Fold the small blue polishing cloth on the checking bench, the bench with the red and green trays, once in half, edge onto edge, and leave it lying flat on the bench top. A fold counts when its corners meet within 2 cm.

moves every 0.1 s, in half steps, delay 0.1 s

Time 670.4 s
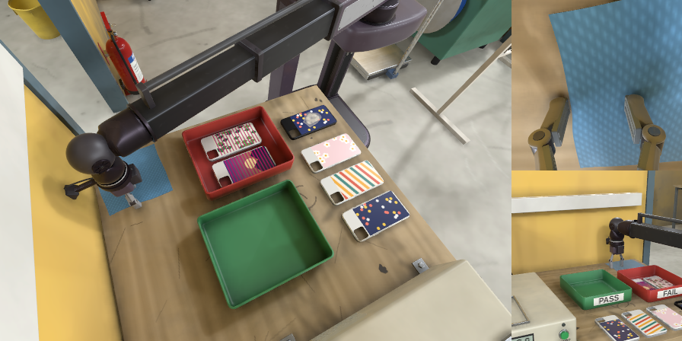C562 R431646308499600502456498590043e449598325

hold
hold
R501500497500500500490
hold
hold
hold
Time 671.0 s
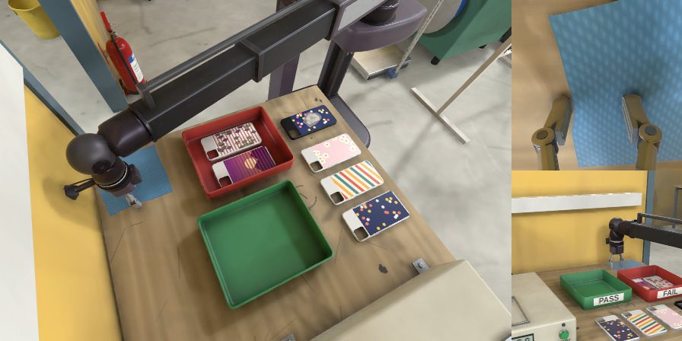C562 R432646308499600502456498590037e449598325

hold
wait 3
R499502498
R499500498
R499498498
hold
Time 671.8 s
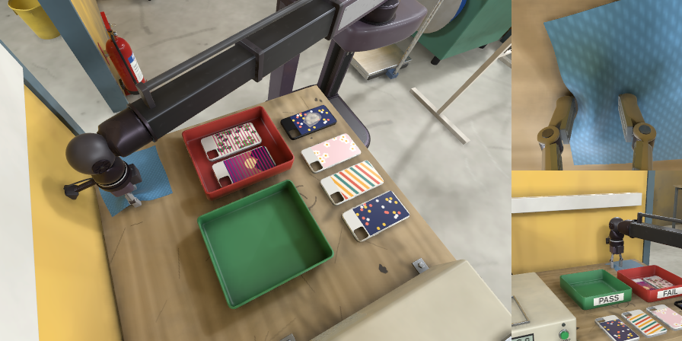C562 R431646308499600502456498590034e449597325

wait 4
R500500500
hold
hold
hold
R500502500
R500504500
R500498500
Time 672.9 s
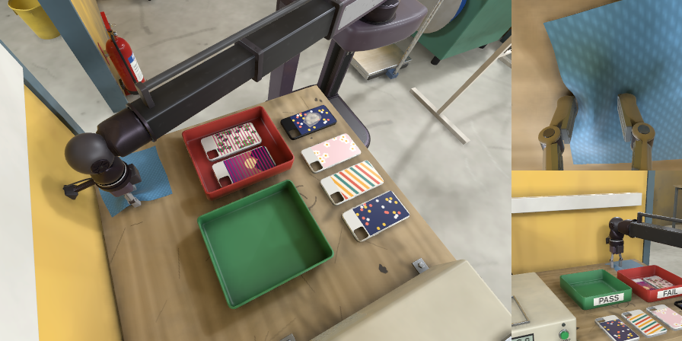C562 R431646308499600502456498590033e449597325

hold
hold
hold
hold
hold
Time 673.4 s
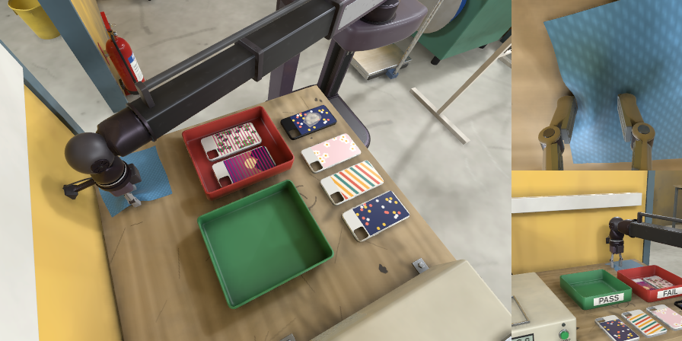C562 R431646308499600502456498590033e449597325

R500502500
R500504500
R500504500
R500500500
hold
hold
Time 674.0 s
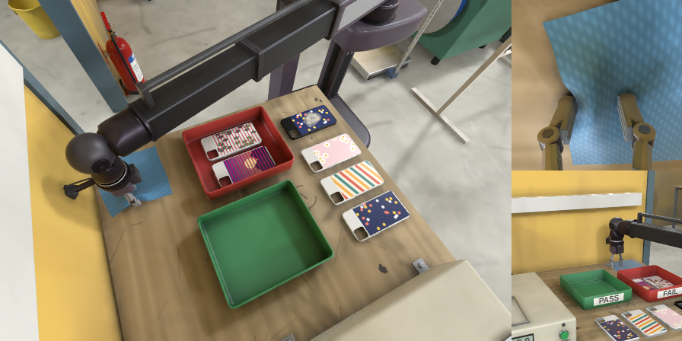C562 R431646308499600502456498590033e449597325

hold
hold
hold
R500500500500500500490
R500500500500500500490
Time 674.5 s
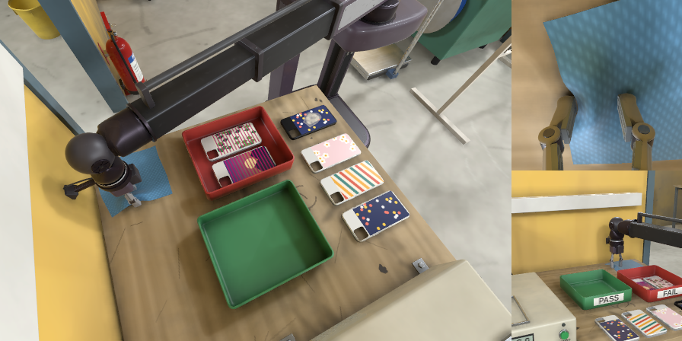C562 R431646308499600502456498590033e449597325

R499500498500500500490
R501500497500500500490
R501502497500500500490
R501502497499500498490
R501502497499500498493
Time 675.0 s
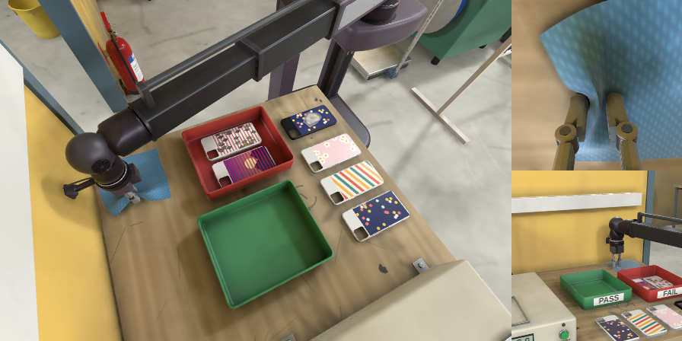C562 R431646308499600502456498590010e449597325

R500502496499500498495
hold
hold
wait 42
R499500498
R499496498
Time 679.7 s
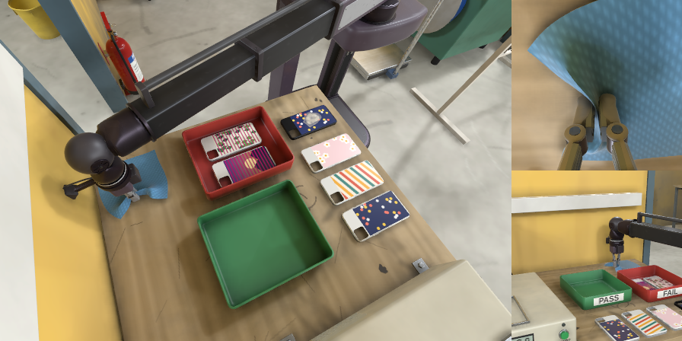C562 R431646308500600502456498590003e448597325

R499494498
hold
hold
hold
R501498502488500495500
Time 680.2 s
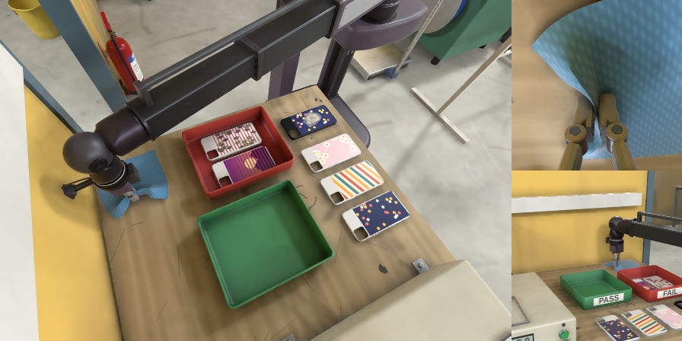C562 R431645308500600502456498590003e448596325

R500496504475500489500
R499494507469500485500
R498490505468500484500
R496486509465500483500
R493480513465500483500
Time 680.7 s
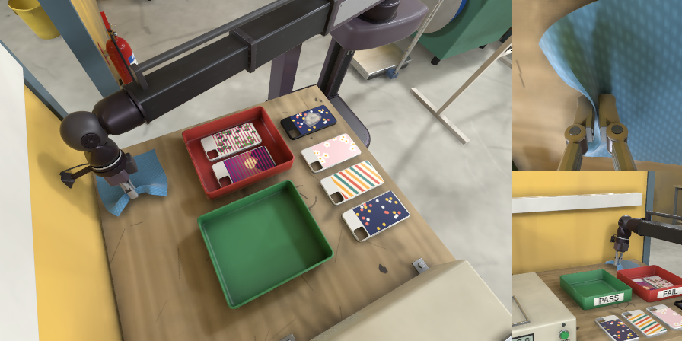C562 R431643309513596475458529586003e443596339

R492476518466500485500
R489474522469500485500
R487476526472500486500
R486478528477500488500
R484482532483500491500
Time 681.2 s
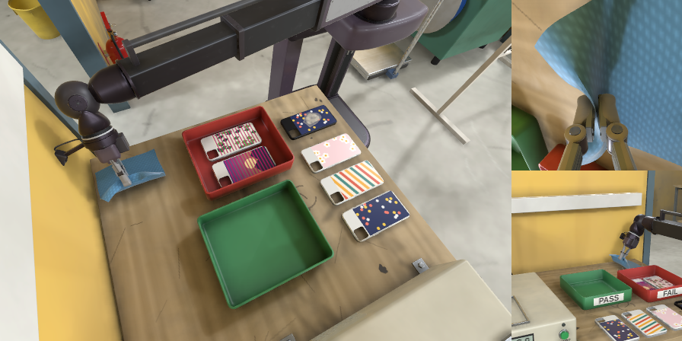C562 R428637316525583450464556574003e435596355

R484486532488500495500
R485496531497500499500
R488506527505500502500
R489514522516500507500
R491522517522500511500
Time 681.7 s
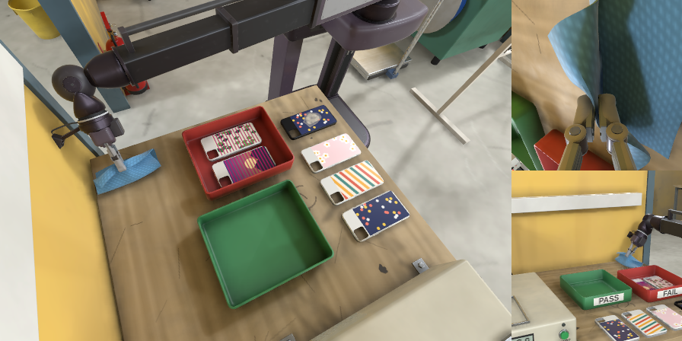C562 R424636323526582448464558573003e431596363

R494526510528500514500
R497528506532500516500
R499524503534500515500
R500520500534500515500
R499516498534500515500
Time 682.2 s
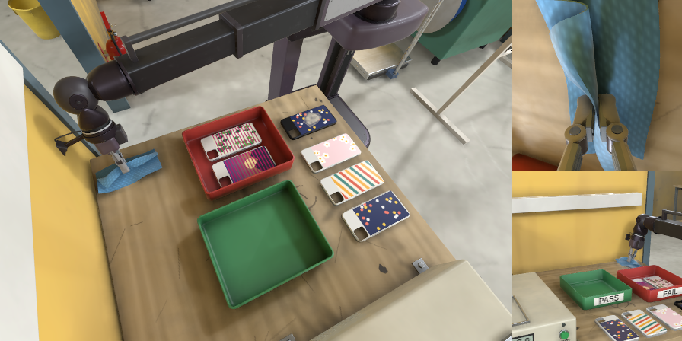C562 R423643325512596476458527587003e436596352

R503512496532500516500
R501508497529500516500
R503504496526500513500
R502500499516500507500
hold
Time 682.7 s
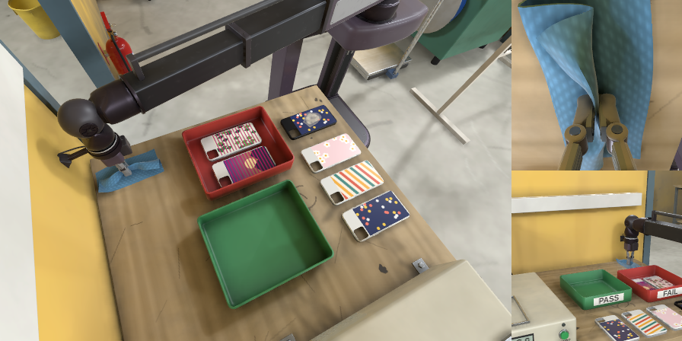C562 R423645325500600500456500590003e441596341

R500500500
hold
hold
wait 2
R497500506500500500533
R493500516
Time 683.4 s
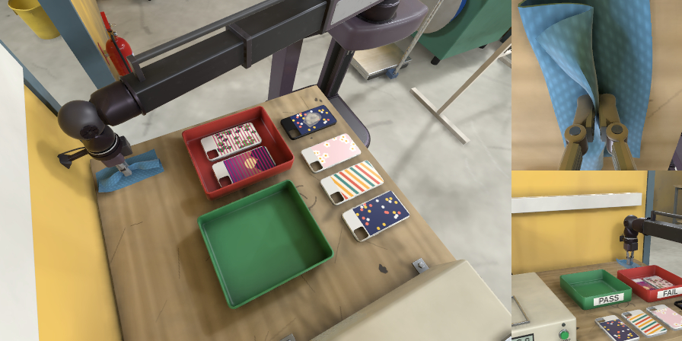C562 R423645325500600500456500590003e441596341

R492498518
R493500516
R496500509
R497500504
hold
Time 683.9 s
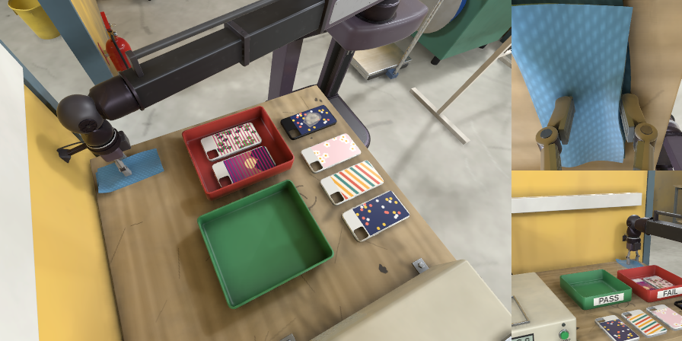C562 R421645329500600500456500590036e440596345

hold
R499498503500500500516
R497498506
R497500506
R497500506
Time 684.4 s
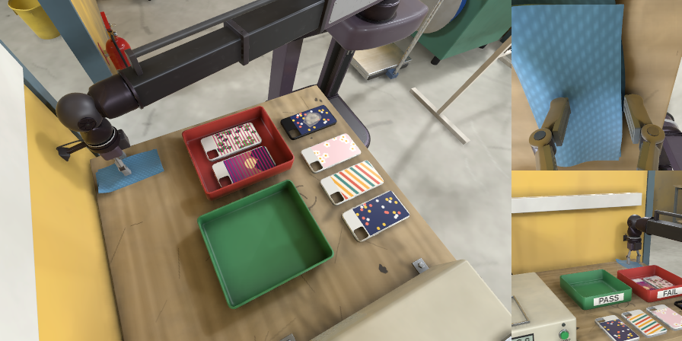C562 R421645330500600500456500590048e439596345

hold
hold
hold
R502496499
R500484500e502486499
R500468500e500468500
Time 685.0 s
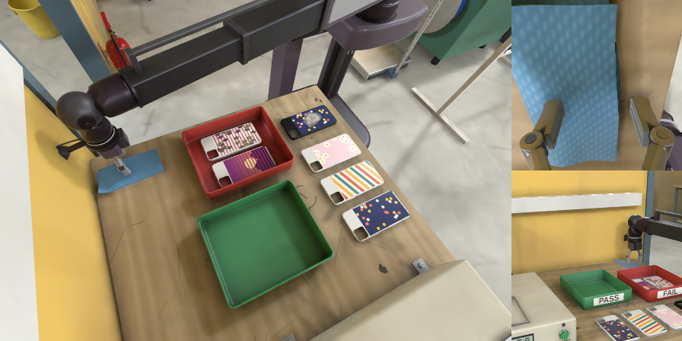C562 R420644330500600500456500590052e439595346

R500454500e500460500
R500444500e500456500
R500444500e500456500
R500444500e500456500
R500442500e502456499
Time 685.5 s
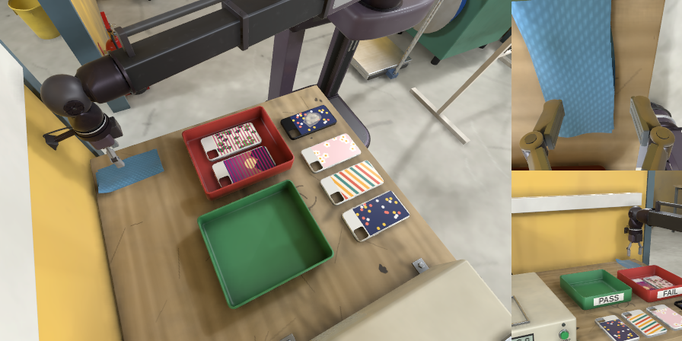C562 R420634330500600500456500590052e439585346

R500444500e502456499
R500452500e502456499
R502468499e502470499
hold
hold
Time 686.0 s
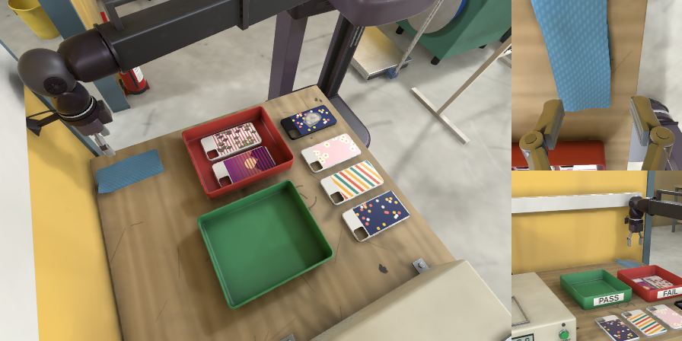C562 R420622330500600500456500590052e439573346

hold
hold
R500500500
hold
hold
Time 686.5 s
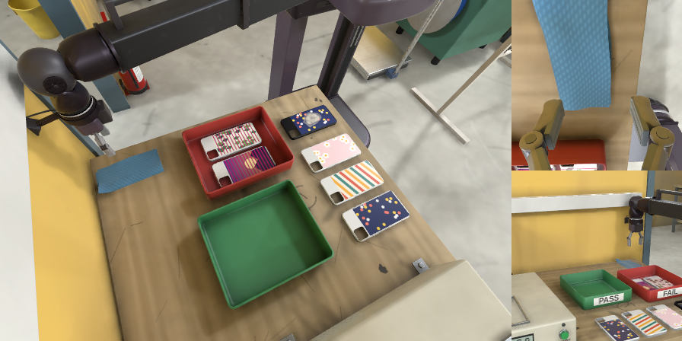C562 R420622330500600500456500590052e439574346

hold
hold
hold
hold
hold
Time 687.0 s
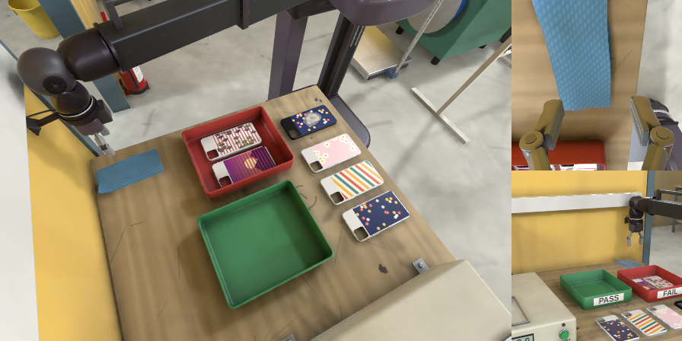C562 R420622330500600500456500590052e439574346

done
